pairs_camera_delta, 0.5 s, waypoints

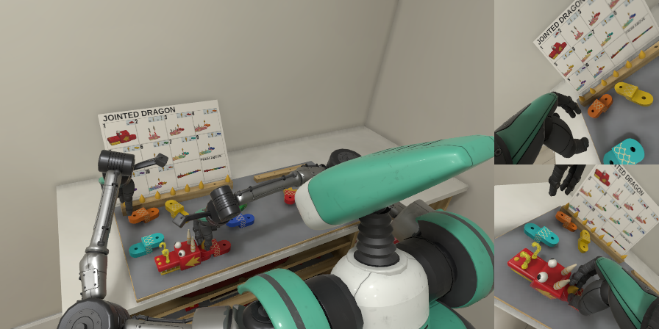R -115 214 908, -2 87 49, -47 -44 77, 12, tips 15 32 124, 25 59 126, 6 58 126, -10 43 56, -22 42 51. L -329 109 911, -5 85 52, 46 49 -74, 46, tips 15 -16 125, 24 -77 126, 7 -78 126, -10 -41 66, -21 -39 59. Base. Camera 726, 6 -85 -53

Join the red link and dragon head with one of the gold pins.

R: position x=+5 y=-28 z=-2 rotation rx=+0.0 ry=+0.1 rz=-0.1 grip=+19 thumb thumb_x=+0 thumb_y=-8 thumb_z=+0 index index_x=-1 index_y=+11 index_z=+0 middle middle_x=+0 middle_y=+12 middle_z=+0 ring ring_x=+0 ring_y=-2 ring_z=+5 little little_x=+0 little_y=-2 little_z=+4 | L: position x=+0 y=+0 z=+2 thumb thumb_x=+0 thumb_y=+0 thumb_z=+0 index index_x=+0 index_y=+0 index_z=+0 middle middle_x=+0 middle_y=+0 middle_z=+0 ring ring_x=+0 ring_y=+0 ring_z=+0 little little_x=+0 little_y=+0 little_z=+0 | base forward=+0 left=+0 turn_left=+0.0
